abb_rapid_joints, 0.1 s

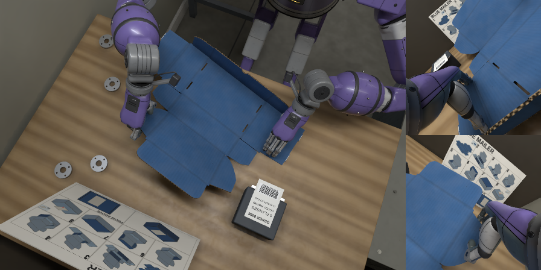R joints 94 51 -49 99 56 -88 40, 586 -266 943, -11 1 -99, 99 -7 -11, 27, tips 16 18 107, 16 76 108, 6 44 74, -10 40 66. L joints 71 48 -62 134 26 -83 57, 437 100 816, 2 2 -100, -96 26 -1, 96, tips 15 12 123, 21 -106 124, 4 -107 125, -12 -107 122. Torso joints 367. Base. Camera 798 1 1792, -27 -12 -96, -38 93 -1
T_ROB_R: MoveAbsJ [94.1,51.3,-48.8,98.9,55.5,-88.1,39.7], vmax, fine, tool0;
T_ROB_R: g_MoveTo 26.8;
T_ROB_R: Set_thumb [15.7,17.8,106.6];
T_ROB_R: Set_index [16.2,75.6,107.7];
T_ROB_R: Set_middle [6.4,43.6,74.3];
T_ROB_R: Set_ring [-9.8,40.2,65.9];
T_ROB_L: MoveAbsJ [71.5,47.6,-62.4,133.5,26.1,-83.1,57.2], vmax, fine, tool0;
T_ROB_L: g_MoveTo 96.0;
T_ROB_L: Set_thumb [14.9,12.4,122.9];
T_ROB_L: Set_index [20.9,-105.7,124.2];
T_ROB_L: Set_middle [4.1,-107.1,125.3];
T_ROB_L: Set_ring [-12.5,-107.1,121.9];
Set_torso [366.9];
Set_base [0.0,0.0,0.0];

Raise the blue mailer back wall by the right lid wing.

T_ROB_R: MoveAbsJ [94.5,48.6,-49.8,94.8,53.5,-87.7,40.2], vmax, fine, tool0;
T_ROB_R: g_MoveTo 26.4;
T_ROB_R: Set_thumb [15.7,17.7,106.6];
T_ROB_R: Set_index [16.0,74.1,106.6];
T_ROB_R: Set_middle [6.3,43.9,74.1];
T_ROB_R: Set_ring [-9.8,40.2,66.0];
T_ROB_L: MoveAbsJ [71.7,47.2,-62.6,132.3,28.0,-83.0,56.4], vmax, fine, tool0;
T_ROB_L: Set_thumb [14.6,12.2,122.8];
T_ROB_L: Set_index [20.9,-105.9,124.1];
T_ROB_L: Set_middle [5.6,-101.3,127.2];
T_ROB_L: Set_ring [-12.4,-107.0,121.9];
